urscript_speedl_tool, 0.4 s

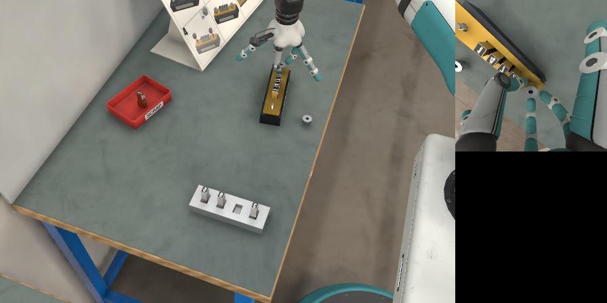R 148 857 965, 0 100 0, 36 0 93, 32, tips 0 -24 147, 112 -36 130, 14 19 147, -14 19 147, -113 -37 129. Base. Camera 1783, 0 80 61, 100 0 0

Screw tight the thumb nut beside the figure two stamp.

speedl(in_tool([-0.001, 0.001, -0.002, 0.00, 0.00, -2.01]), a=5)
rq_move(204)
set_thumb([0.000, 0.000, 0.000])
set_index([0.000, 0.000, 0.000])
set_middle([0.000, 0.000, 0.000])
set_ring([0.000, 0.000, 0.000])
set_little([0.000, 0.000, 0.000])
set_base([0.000, 0.000, 0.000])
